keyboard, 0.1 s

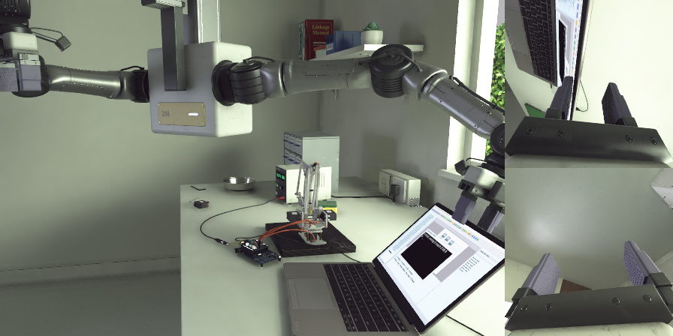R -497 -28 876, 0 100 0, 80 0 -59, 94. L 441 255 781, -40 92 1, 92 40 -2, 45. Base. Camera 1149, 0 18 98, 100 1 0

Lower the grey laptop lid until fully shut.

L> a8 r3 x1
